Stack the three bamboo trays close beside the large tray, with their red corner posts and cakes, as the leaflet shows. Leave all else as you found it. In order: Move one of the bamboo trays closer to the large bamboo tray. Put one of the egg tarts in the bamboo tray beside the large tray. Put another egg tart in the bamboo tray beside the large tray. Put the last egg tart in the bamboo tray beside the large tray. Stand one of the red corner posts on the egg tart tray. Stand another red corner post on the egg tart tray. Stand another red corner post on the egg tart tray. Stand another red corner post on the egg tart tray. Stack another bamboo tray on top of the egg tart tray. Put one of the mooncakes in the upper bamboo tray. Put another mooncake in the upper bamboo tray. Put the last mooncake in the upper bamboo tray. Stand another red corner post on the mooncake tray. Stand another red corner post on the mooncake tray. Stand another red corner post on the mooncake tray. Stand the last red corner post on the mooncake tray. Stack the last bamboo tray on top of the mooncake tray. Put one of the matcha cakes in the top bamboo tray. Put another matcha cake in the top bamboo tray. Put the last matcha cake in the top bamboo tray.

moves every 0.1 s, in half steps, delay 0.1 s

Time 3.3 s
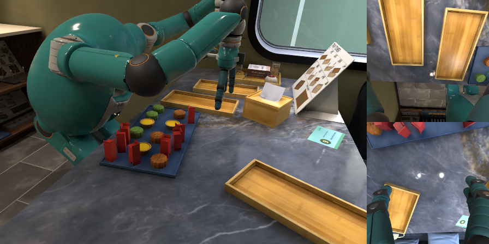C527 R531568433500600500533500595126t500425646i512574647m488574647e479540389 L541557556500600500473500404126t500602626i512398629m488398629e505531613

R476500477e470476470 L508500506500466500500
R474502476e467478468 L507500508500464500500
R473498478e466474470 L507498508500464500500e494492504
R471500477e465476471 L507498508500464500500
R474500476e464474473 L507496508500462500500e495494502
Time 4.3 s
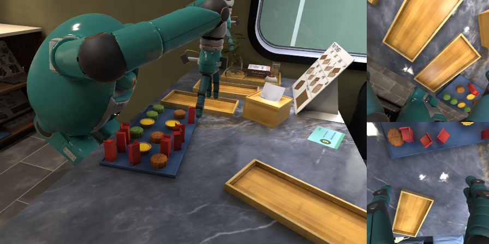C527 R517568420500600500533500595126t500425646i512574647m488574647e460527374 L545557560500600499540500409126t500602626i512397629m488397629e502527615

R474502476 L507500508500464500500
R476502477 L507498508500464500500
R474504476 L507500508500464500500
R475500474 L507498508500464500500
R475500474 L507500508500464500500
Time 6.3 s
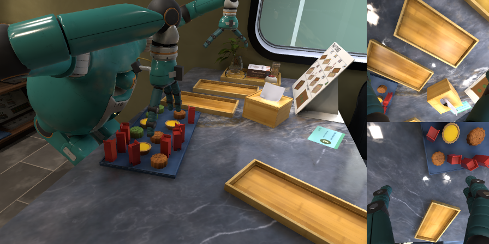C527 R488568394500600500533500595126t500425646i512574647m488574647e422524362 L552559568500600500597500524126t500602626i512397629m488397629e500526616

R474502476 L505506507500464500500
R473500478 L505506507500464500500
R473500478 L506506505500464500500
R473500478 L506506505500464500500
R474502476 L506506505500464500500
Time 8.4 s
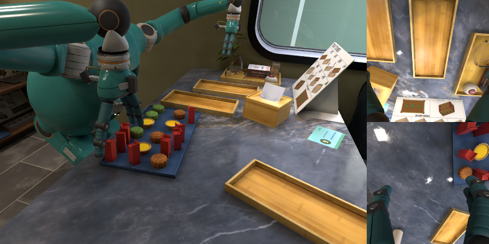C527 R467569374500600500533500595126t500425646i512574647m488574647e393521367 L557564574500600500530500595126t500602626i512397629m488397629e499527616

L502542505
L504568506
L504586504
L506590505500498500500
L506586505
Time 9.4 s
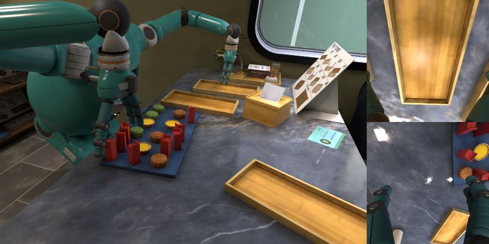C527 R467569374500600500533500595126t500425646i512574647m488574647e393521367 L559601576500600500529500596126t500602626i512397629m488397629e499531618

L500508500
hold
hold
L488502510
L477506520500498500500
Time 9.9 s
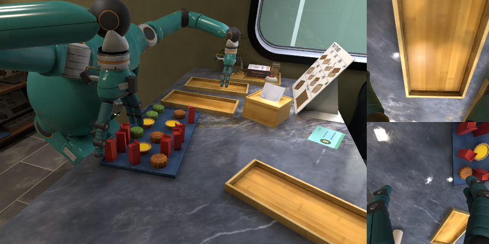C527 R467569374500600500533500595126t500425646i512574647m488574647e393521367 L559603576500600500529500596126t500602626i512397629m488397629e499531618

L466508532
L459514538500498500500t500500501i500501500m500501500
L465526534500498500500
L477536524
L489536513
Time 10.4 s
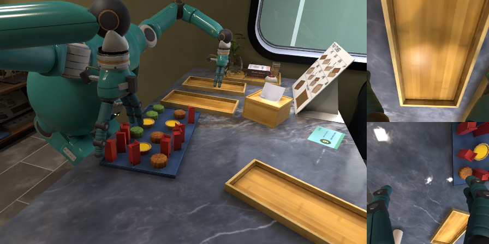C527 R467569374500600500533500595126t500425646i512574647m488574647e393521367 L550608585500600500527500596126t500602626i512400630m488400630e490520619

L496528503
L500516500
hold
hold
hold
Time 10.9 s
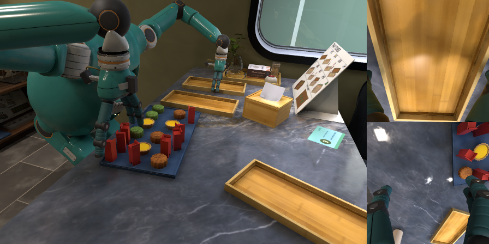C527 R467569374500600500533500595126t500425646i512574647m488574647e393521367 L549613586500600500527500596126t500602627i512400630m488400630e491522619

L493500505t500498501i500501501m500501501
L486502511t500495503i500504503m500504503e487488504
L482502513t500498501i500502501m500502501
L483502512t500493505i500507505m500507505
Lt500497502i500501501m500501501
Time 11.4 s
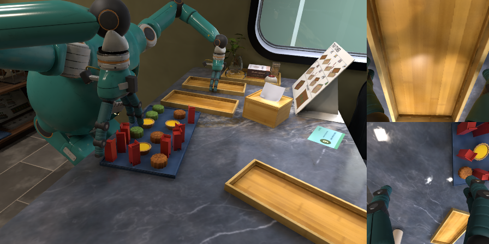C527 R467569374500600500533500595126t500425646i512574647m488574647e393521367 L546613588500600500527500596126t500598629i512403632m488403632e488519620

L496500503t500501500i500499499m500499499
Lt500503499
hold
Lt500496504i500504502m500504502
Lt500487510i500513508m500513508
Lt500485511i500513508m500513508
Lt500492506i500511508m500511508
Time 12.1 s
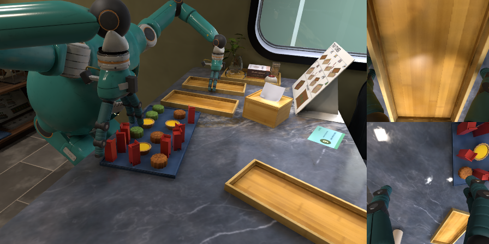C527 R467569374500600500533500595126t500425646i512574647m488574647e393521367 L545613588500600500527500596126t500591635i512409636m488409636e488518620

Lt500494503i500503502m500504502
L500502500t500484507i500511505m500511505
Lt500474511i500519508m500519508
L500502500501500498500t500471511i500522509m500522509
Li500522509
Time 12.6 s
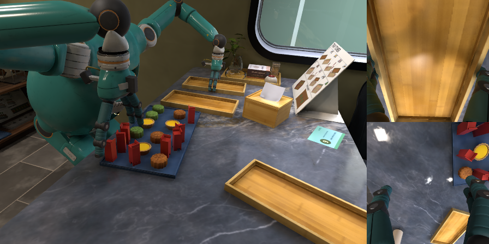C527 R467569374500600500533500595126t500425646i512574647m488574647e393521367 L545613588501600500528500596126t500588637i512411637m488411637e488518620

hold
hold
L500492500
L503480499
L514472498
L529474496500502500500
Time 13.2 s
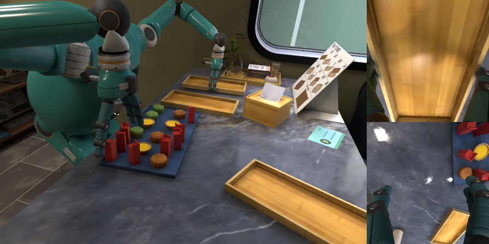C527 R467569374500600500533500595126t500425646i512574647m488574647e393521367 L546610588501600500527500596126t500587638i512411637m488411637e487517620

L539484493500504500500
L546492494500504500500
L547498492500504500500
L547500490500506500500
L539504493
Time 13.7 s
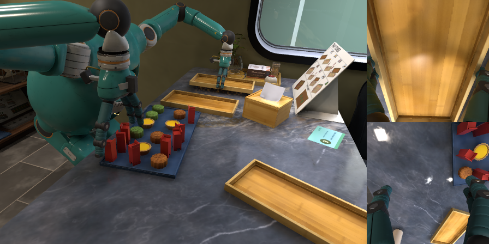C527 R467569374500600500533500595126t500425646i512574647m488574647e393521367 L558608586500600500532500595126t500587638i512411637m488411637e495527619

L530508495
L517514497501502498500t500474510m500522509
L505516498
L500510500
hold
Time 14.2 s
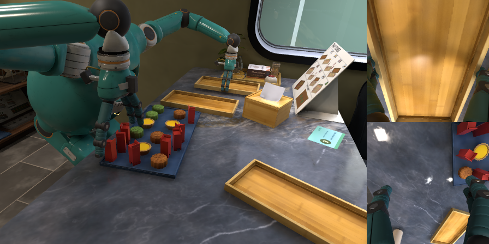C527 R467569374500600500533500595126t500425646i512574647m488574647e393521367 L563612586501600500533500594126t500587637i512412637m488412637e498532618

hold
L500500500
L500504500
L500504500
L500502500
hold
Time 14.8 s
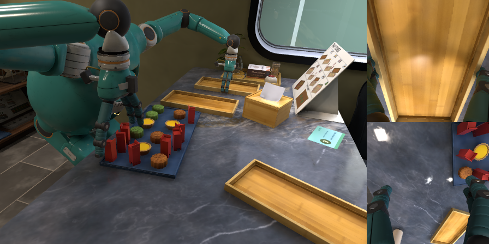C527 R467569374500600500533500595126t500425646i512574647m488574647e393521367 L563612586501600500533500594126t500587637i512412637m488412637e499532618

Lt500474510i500522509
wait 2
L500500500t500487506i500511505m500511505
Lt500499500i500499500m500499500
Lt500501499i500498499m500498499
Lt500502498i500497498m500497498
Lt500503498i500496498m500496498
Lt500507495i500494497m500494497
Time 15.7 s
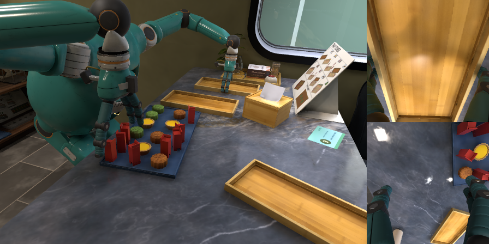C527 R467569374500600500533500595126t500425646i512574647m488574647e393521367 L563613586501600500533500594126t500590635i512409635m488409635e499532618

Li500496498m500496498
hold
Li500499499m500499499
hold
hold
L498478499
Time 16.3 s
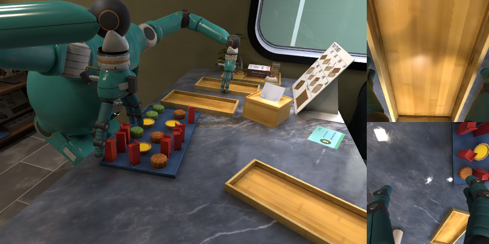C527 R467569374500600500533500595126t500425646i512574647m488574647e393521367 L563613586501600500533500594126t500596631i512404632m488404632e499532618

L498452499
L500426500
L498412499499500502500
L496406496499504502500
L491412487499508502500t500497503i500504503m500504503
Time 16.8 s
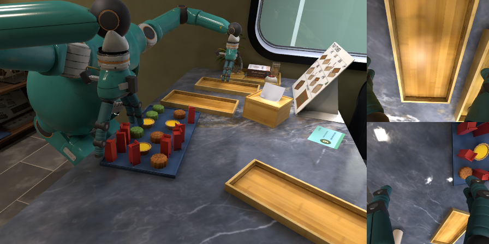C527 R467569374500600500533500595126t500425646i512574647m488574647e393521367 L562593585501600500534500594126t500596631i512403632m488403632e495526619

L481432466499518502500t500495504
L470456445502528501500t500497503i500503502m500503502
L463482435502532501500t500496504i500504502m500504502
L461496431500532500500t500494504
L460500433499532502500t500494504i500503502m500503502
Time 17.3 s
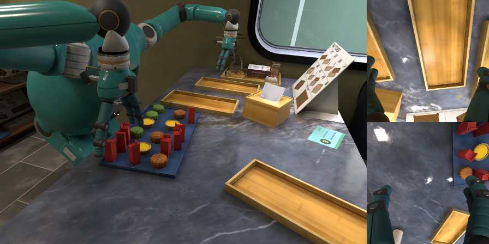C527 R467569374500600500533500595126t500425646i512574647m488574647e393521367 L554583571501600500556499583126t500591636i512409636m488409636e496525618

L460500433499534502500t500493504i500506504m500506504
L462502432499534502500t500495503
L462504432498534499500t500496503i500506504m500506504
L463500435498532499500t500497502i500505503m500505503e530524484
L463498435499532502500t500497502i500508505m500508505
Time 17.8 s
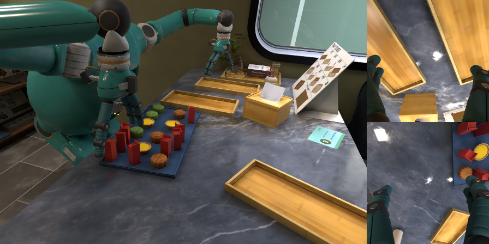C527 R467569374500600500533500595126t500425646i512574647m488574647e393521367 L544583553501600500579500562126t500583641i512416640m488416640e503531615

L462498432499534502500t500496503i500504503m500504503e543530472
Re501506498 L464500433500534500500t500492504i500507504m500507504
Re501510498 L463500435500532500500t500498501i500502501m500502501e546528461
L462502434499532502500t500491503i500508503m500508503
L462500432499534502500t500496501i500504502m500504502
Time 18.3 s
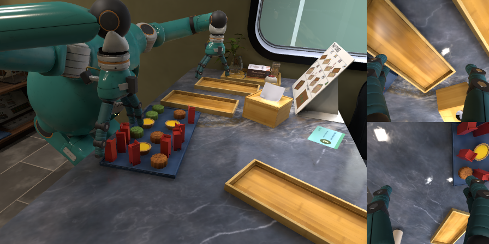C527 R467569374500600500533500595126t500425646i512574647m488574647e394522367 L533583535500600500594500534126t500577644i512423645m488423645e515540605

L464500433500534500500t500492501i500507502m500507502
L462500432500532500500t500494500i500508501m500507501e544508439
L462498432500532500500t500495500e540496437
L461498431499534502500t500497500i500505500m500505500e537490436
L461500431499534502500t500498500i500505500m500505500
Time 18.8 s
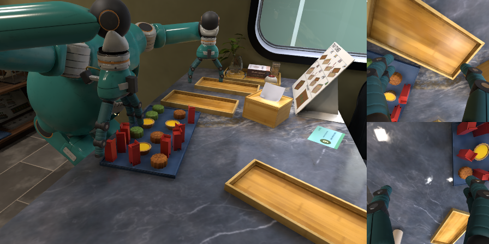C527 R467569374500600500533500595126t500425646i512574647m488574647e394522367 L523582516500600500600500503116t500567645i512434647m488433647e527542588

L462500432498532499500t500498500i500505500m500505500e530494430
L460502433500532500500t500494500i500505500m500505500e527484428
L462500434500532500500t500495500i500505500m500505500
L462500432499534502500t500494500i500505500m500505500e520496420
L462496432497534501500t500493500i500505500m500505500e513482424
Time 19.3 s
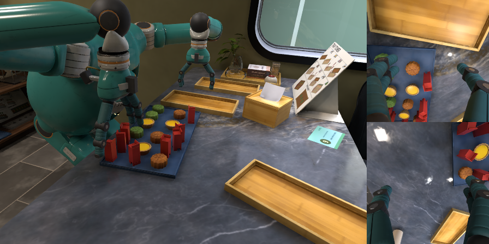C527 R467569374500600500533500595126t500425646i512574647m488574647e394521367 L513582497500600500596500472102t500561646i512441647m488441647e535540567

L462496432498532499500t500491500i500505500m500505500e509476424
L462498434500532500500i500505500m500505500
L460498433499534502500t500493500i500505500m500505500
L462500434499534502500t500495500i500505500m500505500
L462500432498532499500t500494500i500505500m500505500
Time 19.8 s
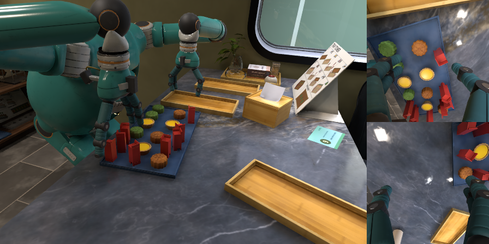C527 R467569374500600500533500595126t500425646i512574647m488574647e394521367 L502582479499600500583501444084t500550646i512448647m488448647e536537544

L462500432498532499500t500495500i500505500m500505500
L463502435498532499500t500495500i500505500m500505500
L470518445500526500500t500501500i500505500m500505500
L476532459500520500500t500501500i500505500m500505500
L486540479t500500499m500504500
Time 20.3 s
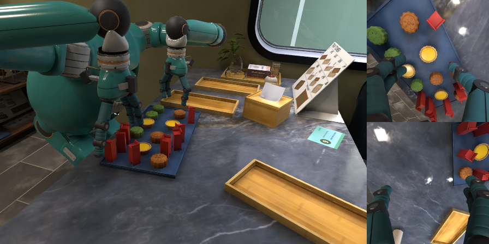C527 R467569374500600500533500595126t500425646i512574647m488574647e394521367 L493585463500600500565500424074t500546646i512455647m488455647e532539526

L496540498497504501500t500498500m500503500
L501524503t500499500
Lt500493500i500507500m500507500
L500500500t500498500i500501500m500501500
hold
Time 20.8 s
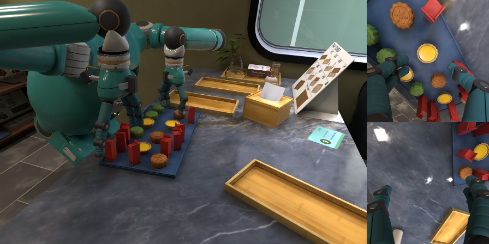C527 R467569374500600500533500595126t500425646i512574647m488574647e394521367 L493591463499600499564500423064t500542645i512461647m488461647e532543526

L500502500
L500514500m500498500
L499528497
L499542497
L501552498501500498500
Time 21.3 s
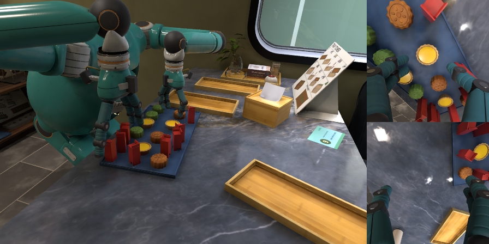C527 R467569374500600500533500595126t500425646i512574647m488574647e393521367 L493596462499600499564500423067t500543645i512459647m488458647e532546526

L500556500
L497554501
L499544502
L500530500500498500500
L500514500
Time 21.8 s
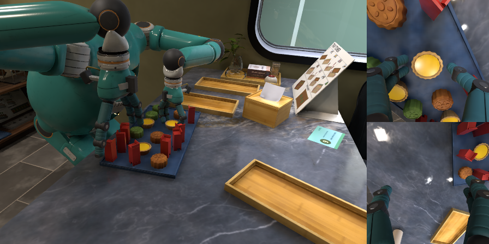C527 R467569374500600500533500595126t500425646i512574647m488574647e393521367 L493609462500600500564500423067t500543645i512459647m488458647e532554526

L500504500500500500500
Lt500496500i500504500m500504500
Lt500488500i500512500m500512500
Lt500488500
Lt500488500i500512500m500512500
Lt500495500i500505500m500506500
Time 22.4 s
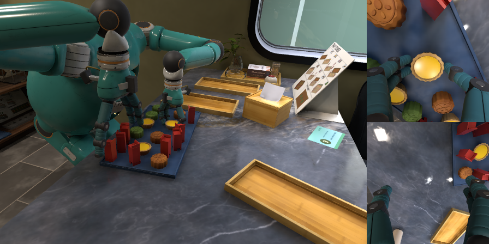C527 R467569374500600500533500595126t500425646i512574647m488574647e393521367 L493609463500600500564500423048t500532645i512467647m488466646e532554526

Lt500495500i500505500m500505500
Lt500501500i500501500m500505500
Lt500499500m500501500
Lt500496499i500503500m500502500
Lt500492498i500506499m500504499
hold
L500498500i500507499m500505499
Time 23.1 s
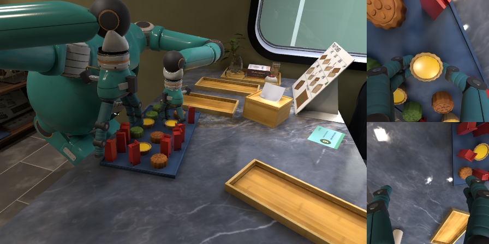C527 R467569374500600500533500595126t500425646i512574647m488574647e394521367 L493609463500600500564500423041t500528645i512469647m488470647e532554526

L500480500
L502456501e503466499
L503432504m500505499
L505416507
L520420523500496500500
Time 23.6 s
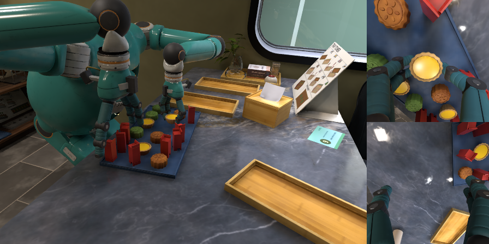C527 R467569374500600500533500595126t500425646i512574647m488574647e394521367 L493598463500600500564500423040t500528645i512469647m488471646e532545527

L536436545500492500500
L548464564500490500500
L555486572500488500500
L559498574502488501500
L559500574502488501500
